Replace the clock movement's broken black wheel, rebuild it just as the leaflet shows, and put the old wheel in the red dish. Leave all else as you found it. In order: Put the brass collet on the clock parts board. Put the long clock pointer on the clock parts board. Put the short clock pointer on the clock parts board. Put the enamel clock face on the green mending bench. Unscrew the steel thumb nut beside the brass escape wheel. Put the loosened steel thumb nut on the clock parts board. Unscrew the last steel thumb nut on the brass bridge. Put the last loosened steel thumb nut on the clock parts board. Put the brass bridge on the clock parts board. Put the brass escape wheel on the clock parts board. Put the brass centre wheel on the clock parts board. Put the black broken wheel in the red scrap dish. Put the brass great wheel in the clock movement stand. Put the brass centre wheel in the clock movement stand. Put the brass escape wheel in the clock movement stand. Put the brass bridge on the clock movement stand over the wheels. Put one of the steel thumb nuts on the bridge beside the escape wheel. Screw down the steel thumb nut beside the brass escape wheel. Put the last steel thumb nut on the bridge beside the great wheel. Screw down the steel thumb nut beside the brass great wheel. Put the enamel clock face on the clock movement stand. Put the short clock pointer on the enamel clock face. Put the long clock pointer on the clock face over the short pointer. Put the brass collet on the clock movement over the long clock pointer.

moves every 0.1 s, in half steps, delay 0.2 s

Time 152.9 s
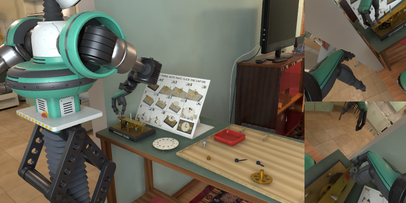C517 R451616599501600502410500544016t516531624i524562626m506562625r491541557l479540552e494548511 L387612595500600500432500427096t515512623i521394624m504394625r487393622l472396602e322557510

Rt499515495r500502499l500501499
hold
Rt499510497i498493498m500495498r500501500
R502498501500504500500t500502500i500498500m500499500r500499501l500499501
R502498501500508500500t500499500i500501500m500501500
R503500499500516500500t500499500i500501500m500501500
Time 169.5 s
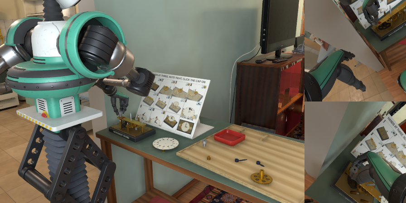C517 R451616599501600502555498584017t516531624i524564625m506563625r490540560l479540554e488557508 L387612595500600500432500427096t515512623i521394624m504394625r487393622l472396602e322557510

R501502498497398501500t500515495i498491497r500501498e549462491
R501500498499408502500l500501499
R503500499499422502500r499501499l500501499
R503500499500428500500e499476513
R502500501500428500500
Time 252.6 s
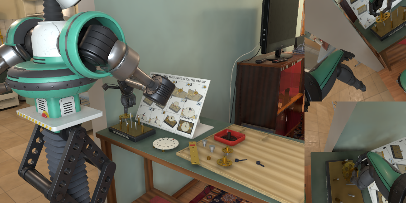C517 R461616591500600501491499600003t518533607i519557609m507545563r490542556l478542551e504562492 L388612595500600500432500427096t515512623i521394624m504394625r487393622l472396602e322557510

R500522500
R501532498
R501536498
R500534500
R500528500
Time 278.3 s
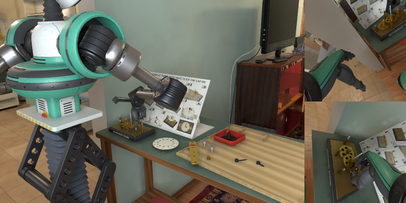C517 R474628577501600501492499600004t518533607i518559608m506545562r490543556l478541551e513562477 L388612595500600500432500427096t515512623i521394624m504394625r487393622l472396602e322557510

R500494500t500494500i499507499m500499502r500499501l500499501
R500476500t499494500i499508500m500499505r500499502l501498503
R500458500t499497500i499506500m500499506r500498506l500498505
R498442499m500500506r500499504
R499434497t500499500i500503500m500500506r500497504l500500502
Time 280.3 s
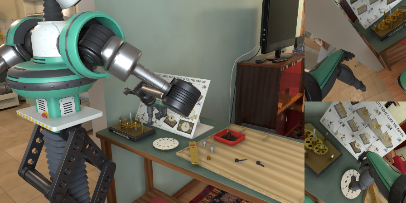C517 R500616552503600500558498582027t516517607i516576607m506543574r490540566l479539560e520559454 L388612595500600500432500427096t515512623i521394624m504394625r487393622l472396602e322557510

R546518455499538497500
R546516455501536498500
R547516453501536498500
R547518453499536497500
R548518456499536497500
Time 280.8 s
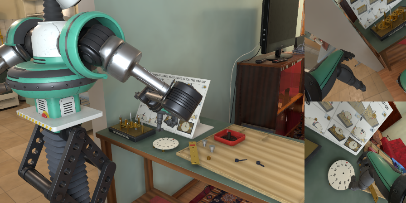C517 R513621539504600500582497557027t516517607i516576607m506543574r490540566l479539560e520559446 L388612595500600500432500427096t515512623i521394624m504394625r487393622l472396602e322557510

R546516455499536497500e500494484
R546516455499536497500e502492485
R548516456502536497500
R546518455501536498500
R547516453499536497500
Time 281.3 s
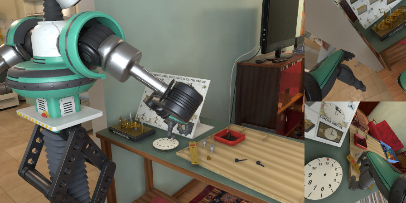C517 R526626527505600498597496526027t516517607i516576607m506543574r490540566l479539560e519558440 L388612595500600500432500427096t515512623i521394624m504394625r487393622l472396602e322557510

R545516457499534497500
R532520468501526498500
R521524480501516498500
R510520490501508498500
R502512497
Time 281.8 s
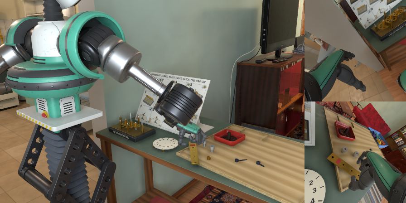C517 R537631516506600498600494496027t516517607i516576607m506543574r490540566l479539560e518558436 L388612595500600500432500427096t515512623i521394624m504394625r487393622l472396602e322557510

R500506500
hold
hold
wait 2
R500510500
R500522500
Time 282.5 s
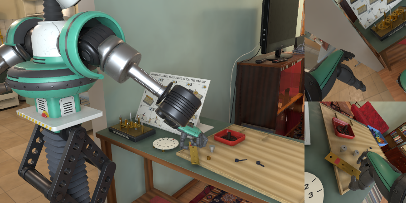C517 R538634515506600498600494494027t516517607i516576607m506543574r490540566l479539560e517560436 L388612595500600500432500427096t515512623i521394624m504394625r487393622l472396602e322557510

R500524500
R499518502
R500516500
R500514500
R500508500
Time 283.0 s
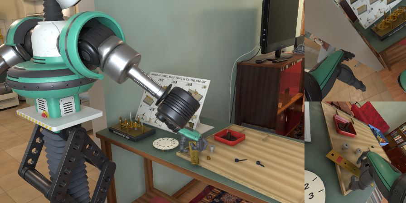C517 R538638515506600498600494494027t516517607i516576607m506543574r490540566l479539560e516561437 L388612595500600500432500427096t515512623i521394624m504394625r487393622l472396602e322557510

hold
hold
R501500498t501499500
R501494498t501503500i500497500e506494501
Rt501505500i500495500
R500498500
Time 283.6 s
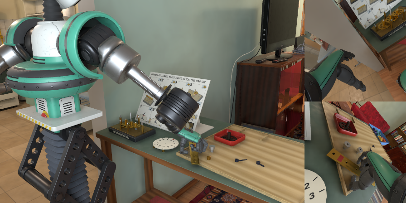C517 R538640515506600498600494494027t516518607i516576607m506543574r490540566l479539560e516562438 L387612595500600500432500427096t515512623i521394624m504394625r487393622l472396602e322557510

Ri501495500
Ri501495501
Rt500501500
Rt500498500i499500500
Rt500501499i500498498r500500499l500500499
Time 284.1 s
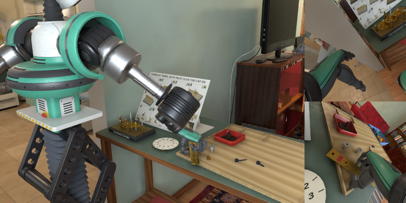C517 R538639515506600498600494494018t516523607i517569608m506543574r490540566l479539560e517561438 L387612595500600500432500427096t515512623i521394624m504394625r487393622l472396602e322557510

Rt501504499i501495498m500500497r500500497l501500497
Rt501507498i501493497
Ri501495498m500500497r500500497l501501497
Rt500507498i501492497m500500497r500500497l501500497
Ri501492498m500500497r500500497l500500498
Rm500500497r500500497l500500498
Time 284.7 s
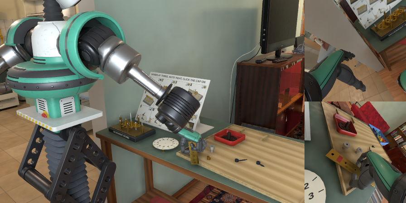C517 R538639515506600498600494494015t517525606i517567607m506543571r490540563l479539557e517561438 L388612595500600500432500427096t515512623i521394624m504394625r487393622l472396602e322557510

Rm500500497r500500497l500500498
Rm500500497l500501498
Ri502491496m500500497r499501498l500501498
R500500500
Rm500501498r500501499l500501499
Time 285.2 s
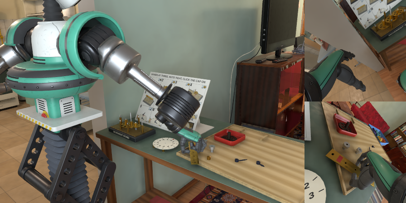C517 R538639515506600498600494495014t517526606i517567608m507543566r491540559l479540553e517561438 L387612595500600500432500427096t515512623i521394624m504394625r487393622l472396602e322557510

hold
R500496500m500502499r500501499l500501499
R500492500
R500488500
R500482500i501491496r500501499
R500484500
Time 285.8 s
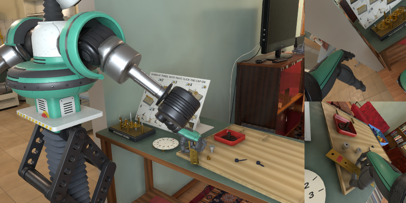C517 R538638515506600498600494494015t517526606i518567608m506545563r490542557l478542551e517561437 L388612595500600500432500427096t515512623i521394624m504394625r487393622l472396602e322557510

R500488500
hold
hold
hold
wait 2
R499478502498500496500
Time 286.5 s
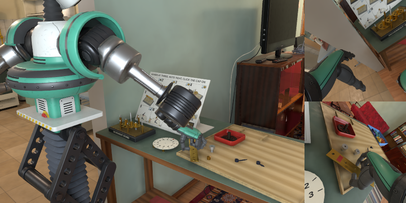C517 R538636515506600498600494494015t517526606i517567608m506545563r490542556l478542551e517560437 L388612595500600500432500427096t515512623i521394624m504394625r487393622l472396602e322557510

R496458502498500492500
R491448508499498490500
R481452517499494493500
R468462532500488496500
R455472543499484497500e502508529
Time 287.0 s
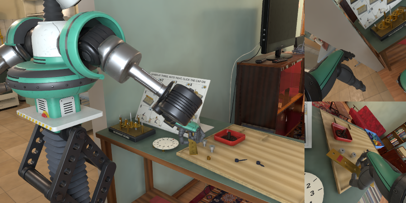C517 R537627516512599497599488496015t517526606i517567608m506545563r490542556l478542551e518559437 L388612595500600500432500427096t515512623i521394624m504394625r487393622l472396602e322557510

R450478548498484499500e501510535
R449478549500482500500
R449478549499482502500
R447480548499482502500
R447480548502482501500
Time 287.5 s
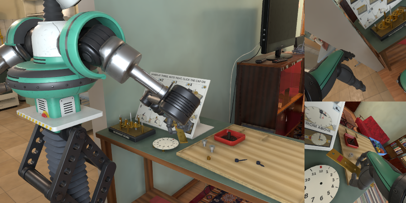C517 R524620528514599498598486511015t517526606i517567608m506545563r490542556l478542551e518561444 L388612595500600500432500427096t515512623i521394624m504394625r487393622l472396602e322557510

R449478549502482501500
R449478549500482500500e495506545
R449478549500482500500
R449478549500482500500
R450480548500482500500
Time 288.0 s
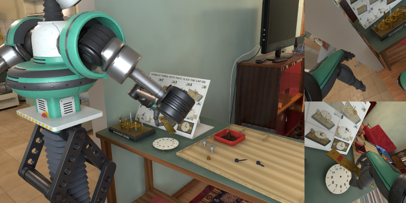C517 R510615542514599501595487527015t517526606i517567608m506545563r490542556l478542551e516565455 L388612595500600500432500427096t515512623i521394624m504394625r487393622l472396602e322557510

R450478548502482501500
R448478547502482501500e487502548
R447480548500482500500e488500550
R449480549500482500500e483500550
R449484549500482500500e480500548
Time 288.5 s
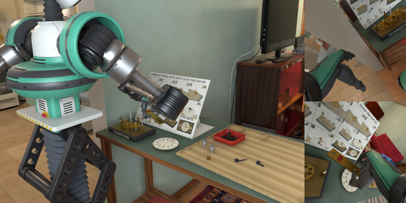C517 R496609555513599503589487543015t517526606i517567608m506545563r490542556l478542551e512567467 L388612595500600500432500427096t515512623i521394624m504394625r487393622l472396602e322557510

R448486551500482500500e478498547
R446488550500482500500e478498547
R447490548502482501500e476496546
R447494548502482501500
R448494551501482498500
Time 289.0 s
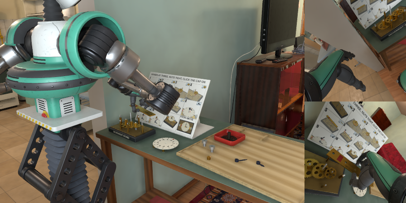C517 R482606569513599505581487558015t517526606i517567608m506545563r490542556l478542551e507566481 L388612595500600500432500427096t515512623i521394624m504394625r487393622l472396602e322557510

R449500549501482498500
R453504542500484500500
R468516528502488501500
R485526514t499505498i502490495
R495522504502498501500
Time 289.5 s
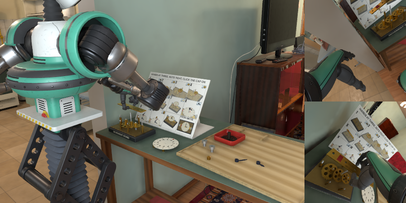C517 R468606581513599507570486570015t517526606i517567608m506545563r490542556l478542551e499566492 L387612595500600500432500427096t515512623i521394624m504394625r487393622l472396602e322557510

R497512501e501498503
hold
R501500498500500500500
hold
R500498500
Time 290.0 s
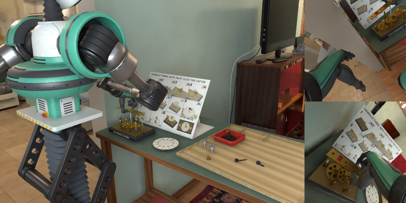C517 R467610583513599508569486571015t517526607i518567608m506545563r490542556l478542551e497566493 L388612595500600500432500427096t515512623i521394624m504394625r487393622l472396602e322557510

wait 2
R500502500497500501500
R500508500496498502500
R500510500496498502500
R503512499496500502500
R501510498
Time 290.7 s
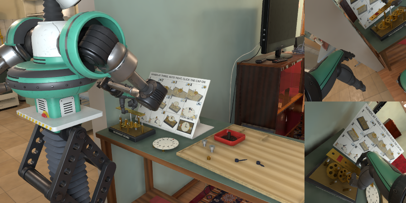C517 R467612583512599506569488572015t517526607i518567608m506545563r490542556l478542551e497566493 L388612595500600500432500427096t515512623i521394624m504394625r487393622l472396602e322557510

R500506500
R500502500
hold
hold
hold
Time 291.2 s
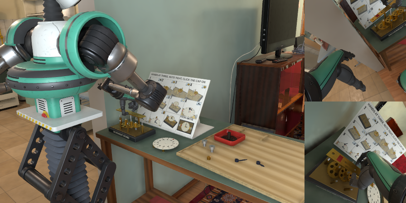C517 R467614583511599504569489572015t517526607i518567608m506545563r490542556l478542551e496567493 L388612595500600500432500427096t515512623i521394624m504394625r487393622l472396602e322557510

hold
R500508500
R498516499498500499500
R499518497
R501516498
R501514498501502498500
R498508499
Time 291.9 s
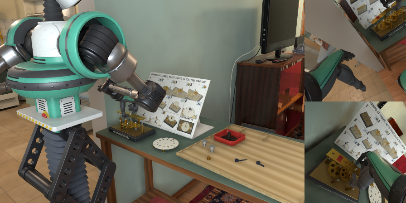C517 R467617583511599504569490572015t517526607i518567608m506545563r490542556l478542551e495568493 L388612595500600500432500427096t515512623i521394624m504394625r487393622l472396602e322557510

R498504499500500500500
hold
hold
hold
hold
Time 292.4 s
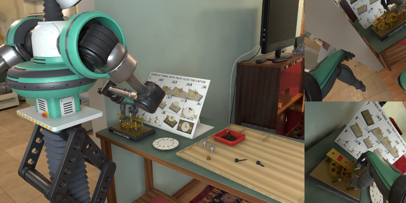C517 R467619583512599504569489571015t517526607i518567608m506545563r490542556l478542551e495568493 L388612595500600500432500427096t515512623i521394624m504394625r487393622l472396602e322557510

hold
R500506500
R500514500499498502500
R500518500
R500518500
R500512500
R500506500
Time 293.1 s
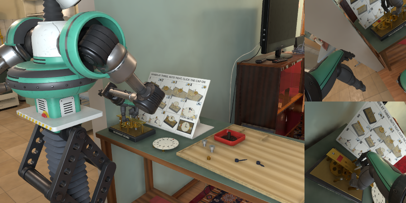C517 R467623583511599503569490572015t517526607i518567608m506546563r490542556l478542551e494569492 L388612595500600500432500427096t515512623i521394624m504394625r487393622l472396602e322557510

hold
hold
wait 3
Rt499503499i501495497
Rt499500500i500499500
Rt500499500i500501500
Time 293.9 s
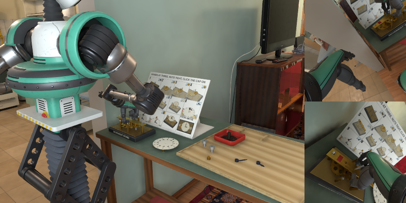C517 R467624583511599503569490572015t517526607i518567608m506546563r490542556l478542551e494569492 L388612595500600500432500427096t515512623i521394624m504394625r487393622l472396602e322557510

Rt500498500i500502500
R500498500t500497500i500503500
R500494500t500497500i500504500
R500478500t499493500i499508500m500498503r500500503l500499503
R500458500t499495500m500499505r500499504e512486507
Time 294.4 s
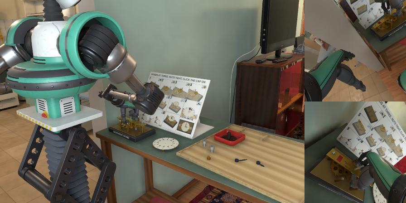C517 R467624583511599504569490572019t517523607i518569608m506545563r490542556l478542551e494569492 L388612595500600500432500427096t515512623i521394624m504394625r487393622l472396602e322557510

R498442499m500499510r500498507l501498506e516482509
R498436499l500499503e513482510
R500440500m500500506r500500503l500500503
R500452500r500500502l500500502
R500474500r500500502
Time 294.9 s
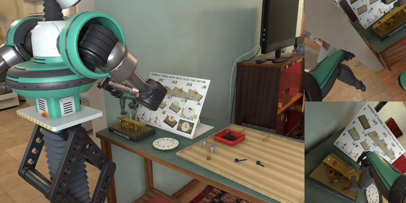C517 R467611582511599504569490572027t516518607i517577608m507544573r490540563l478540556e497566493 L388612595500600500432500427096t515512623i521394624m504394625r487393622l472396602e322557510

R500490500499500502500
R500498500r500500502l500500501
hold
Ri499500500
Rt501498504i499503505m499500504
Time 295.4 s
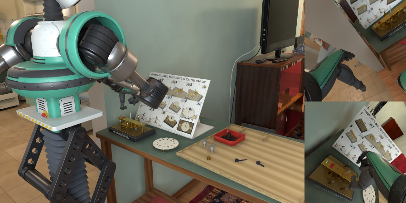C517 R467606582510599503569491572027t516518607i517577608m507544574r490540566l478540559e498565494 L388612595500600500432500427096t515512623i521394624m504394625r487393622l472396602e322557510

Rt502491512i501512514m499504522
Rt501481516i502522515m498527542
Rt498475511i504523509m500552543l501499501
Rt498480504i506511503m499554526
Rt499490500i506505500m502536507
Rt500496500m502516500
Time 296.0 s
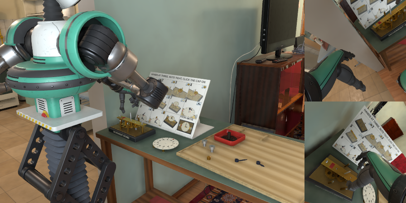C517 R467606582510599503569491572071t517499623i518601624m504569618r490541566l478539559e498565494 L388612595500600500432500427096t515512623i521394624m504394625r487393622l472396602e322557510

hold
hold
R517492491500498500500t499509501i500496501m500495500
R534488480500496500500t499515502i500490501m500489500
R561496466499492502500t500516501i500488501m500489500
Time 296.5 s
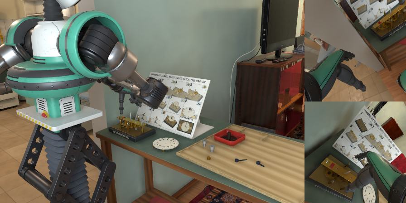C517 R467606582510599503569491572096t516488623i524606624m507606626r490540566l479539560e498565494 L388612595500600500432500427096t515512623i521394624m504394625r487393622l472396602e322557510

R582508452498488503500t500513500i500489500m500489500e567490430
R591514446498488503500t500512500i500489500m500488500e569484419
R592518447498488503500t500513500i500489500m500488500e558482413
R590520447498488503500t500512500i500489500m500488500e549478413
R590522447498488503500t500504500i500489500m500488500e544474415
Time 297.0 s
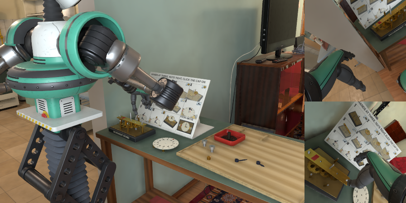C517 R484606573509600503563492577065t515509624i524589626m507590626r490540566l479539560e512563479 L388612595500600500432500427096t515512623i521394624m504394625r487393622l472396602e322557510

R590522447498488503500t500502500i500495500m500495500e536470417
R591522448498488503500t500502500i500494500m500495500e529468420
R591522448498488503500m500497500e525464424
R591524446498488503500i500497499m500497499r500500499l500500499e519464430
R592520447498488503500i500499500m500499500e515464437
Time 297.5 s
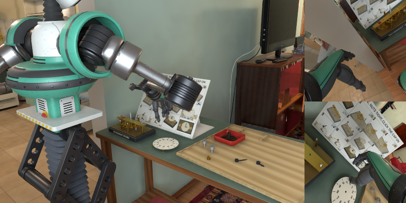C517 R509612558506600502553495584041t515519624i524575626m507575626r490540566l479539560e523555456 L387611595500600500432500427096t515512623i521394624m504394625r487393622l472396602e322557510

R590522447498488503500t500501500e511464444
R590522447501488503500e508466454
R591520448501490503500l500500501
R589522449500490504500
R582522452498488503500
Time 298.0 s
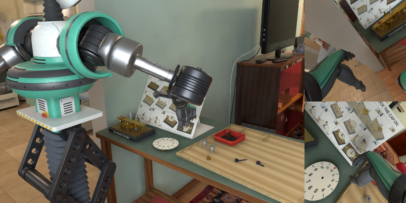C517 R534618544503600501543498590036t515521624i524572626m507573626r490540566l479539559e527545439 L388611595500600500432500427096t515512623i521394624m504394625r487393622l472396602e322557510

R562524464499492502500
R538524478500496500500
R518520489500498500500
R504512498
R498506499
